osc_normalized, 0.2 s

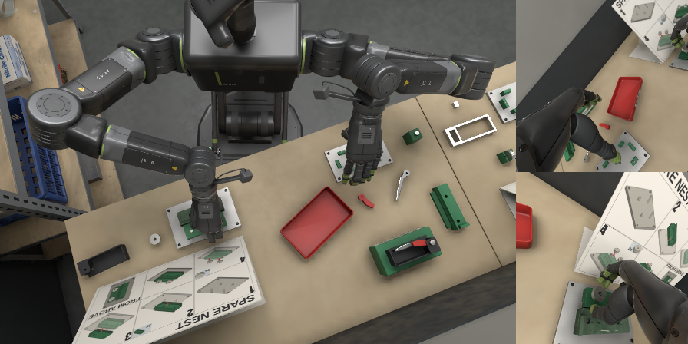R 484 -66 57, -1 1 -100, 100 3 -1, 42, tips 15 19 124, 24 76 125, 6 75 126, -10 40 66, -22 39 59. L 341 254 204, 0 0 -100, -100 -2 0, 96, tips 15 12 123, 21 -106 124, 4 -106 125, -13 -107 122, -28 -104 102. Base. Camera 574 45 1009, -23 0 -97, -1 100 0

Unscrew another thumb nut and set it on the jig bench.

[0.003, 0.000, 0.002, -0.010, -0.003, -0.571, 0.13, 0.000, 0.000, 0.000, 0.000, 0.000, 0.000, 0.000, 0.000, 0.000, 0.000, 0.000, 0.000, 0.000, 0.000, 0.000, -0.001, 0.002, 0.000, 0.000, 0.000, 0.000, -1.00, 0.000, 0.000, 0.000, 0.000, 0.000, 0.000, 0.000, 0.000, 0.000, 0.000, 0.000, 0.000, 0.000, 0.000, 0.000, 0.000, 0.000, 0.000]
